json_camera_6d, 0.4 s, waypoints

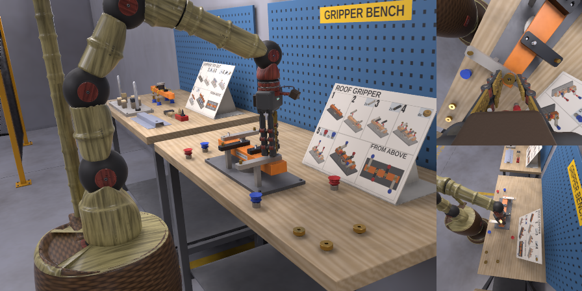R 163 5 1302, 8 95 29, 47 -29 83, 36. Base. Camera 521, -8 -95 -29
{"arm": {"position": [0.163, 0.005, 1.302], "rotation": [-0.876, -0.070, 0.477, 0.475, -0.290, 0.831], "gripper": 0.036}, "base": [0.000, 0.000, 0.000]}

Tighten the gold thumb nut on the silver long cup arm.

{"arm": {"position": [0.163, 0.006, 1.302], "rotation": [-0.896, -0.051, 0.442, 0.436, -0.297, 0.850], "gripper": 0.014}, "base": [0.000, 0.000, 0.000]}
